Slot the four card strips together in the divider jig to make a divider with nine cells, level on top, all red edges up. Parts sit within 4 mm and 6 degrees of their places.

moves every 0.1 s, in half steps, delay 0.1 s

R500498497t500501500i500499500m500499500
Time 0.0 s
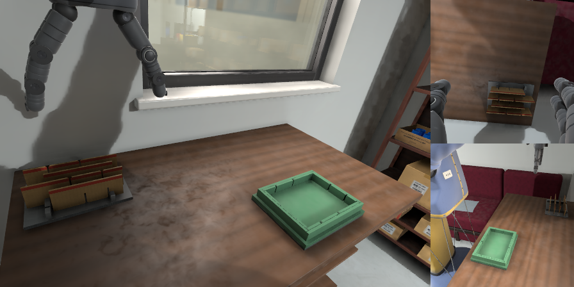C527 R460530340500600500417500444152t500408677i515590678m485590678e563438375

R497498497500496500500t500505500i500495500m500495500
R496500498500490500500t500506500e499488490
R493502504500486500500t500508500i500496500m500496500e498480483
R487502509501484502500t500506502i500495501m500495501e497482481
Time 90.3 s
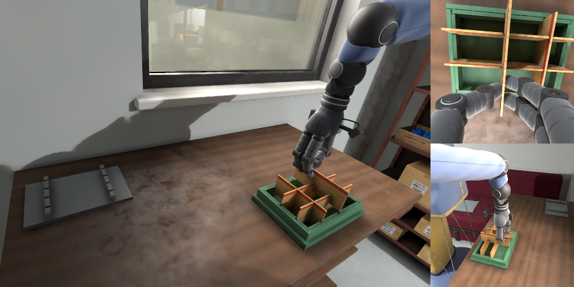C527 R575585386496600499415495447000t500490676i515510678m485510678e680466403

R500506497
R500506497
R500506497
R499506498e498502501
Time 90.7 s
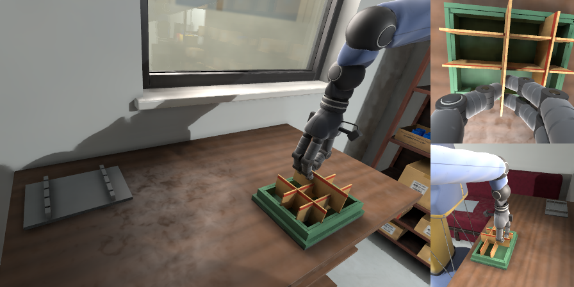C527 R575587386496600498415495447000t500490676i515510678m485510678e680467404

R499506498
R500504497
R500502497
R500500497
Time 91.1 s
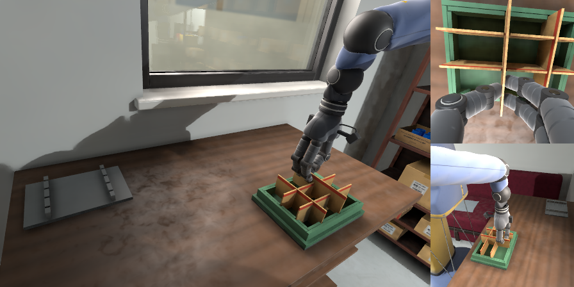C527 R575589386496600499415496447000t500490676i515510678m485510678e679467404

hold
hold
hold
R497498497
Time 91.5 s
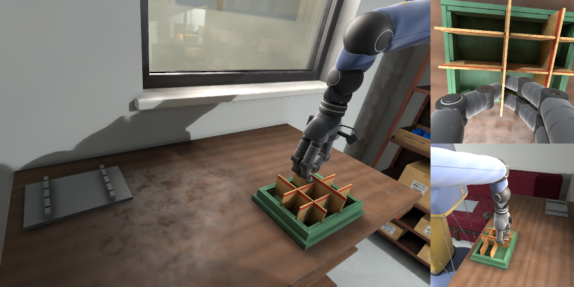C527 R575589386496600499415495447000t500490677i515510678m485510678e679467404

R497500497
R500502497500500497500
R500504497
R497506497
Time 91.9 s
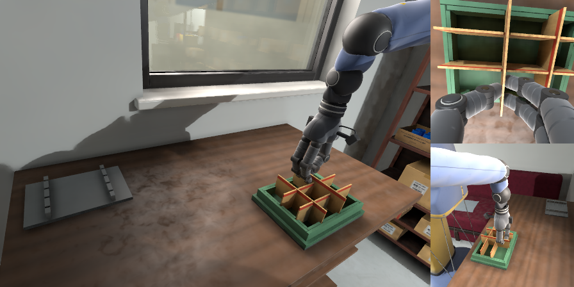C527 R575590386497600498415496447000t500490676i515510678m485510678e678467405

R499506496
R500506497
R500506497
R497506497500500497500
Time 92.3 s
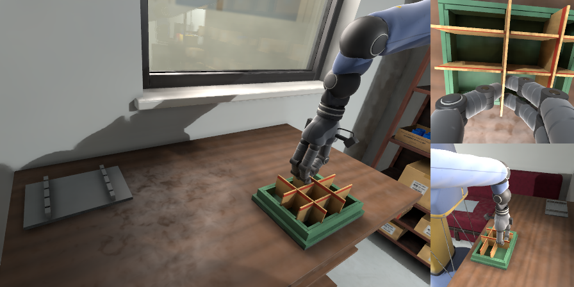C527 R575591386497600498415496447000t500490676i515510678m485510678e677468405

R497506497
hold
R500500497
hold
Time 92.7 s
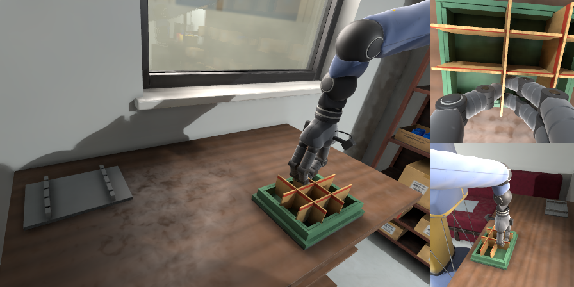C527 R575593386498600498415497447000t500490676i515510678m485510678e675468406

hold
Rt500505498i500495498m500495498
Rt500501500i500499500m500499500
Rt500498500i500502500m500502500
Rt500497500i500503500m500503500
Rt500496500i500504500m500504500
Rt500492500i500508500m500508500
